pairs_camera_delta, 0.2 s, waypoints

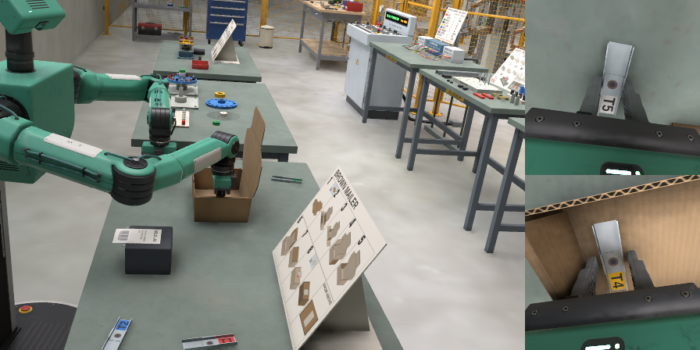R -132 104 1740, -9 93 36, -13 -37 92, 41. L -354 8 1947, -9 93 36, 99 4 14, 29. Base. Camera 760, 8 -93 -36

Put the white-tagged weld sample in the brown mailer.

R: position x=-1 y=+2 z=+0 rotation rx=-0.1 ry=+0.0 rz=+0.0 grip=+2 | L: position x=+0 y=+0 z=+0 rotation rx=-0.1 ry=-0.1 rz=-0.2 grip=-10 | base forward=+0 left=+0 turn_left=+0.0
